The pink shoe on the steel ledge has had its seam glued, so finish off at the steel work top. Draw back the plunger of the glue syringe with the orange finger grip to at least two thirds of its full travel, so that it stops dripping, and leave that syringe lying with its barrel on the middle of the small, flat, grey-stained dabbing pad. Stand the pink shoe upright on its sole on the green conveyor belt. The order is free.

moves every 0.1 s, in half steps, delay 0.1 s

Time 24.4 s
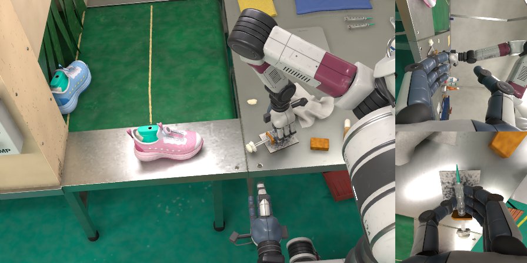C553 R551822492507600503543500410010t500485645i523512646m500512646r477512646e522692467 L526782410495499600501400499050t500535645i523467647m500467647r477467647e542769274

R500508500
R500508500
R500506500
R500506500
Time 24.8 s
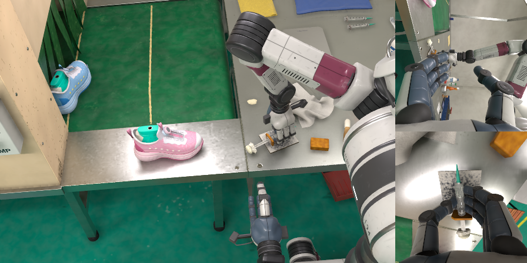C553 R551824492507600503543500410010t500485645i523512646m500512646r477512646e521694467 L525782410495499600501400499050t500535645i523467647m500467647r477467647e542769274

R502506501
R502506501
hold
R500498500
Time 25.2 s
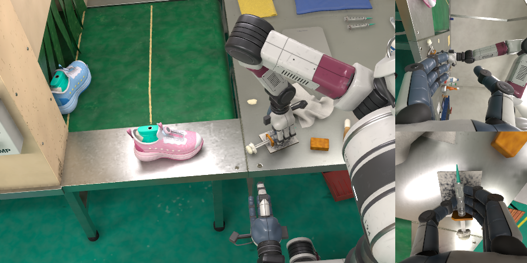C553 R551825492507600503543500410010t500485644i523512646m500512646r477512646e521695467 L526782410495499600501400499050t500535645i523467647m500467647r477467647e542769274

hold
R500500500
hold
hold
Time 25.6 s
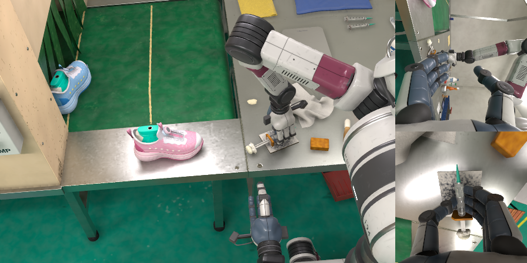C553 R551825492507600503543500410010t500485644i523512646m500512646r477512646e521695467 L525782410495499600501400499050t500535645i523467647m500467647r477467647e542769274

hold
Rt500513495i500493498m500493498r500494498
Rt500501500i500499500m500499500r500499500
Rt500498500i500501500m500501500r500501500
Rt500497500i500502500m500502500r500502500
Rt500497499i500504499m500504499r500504499
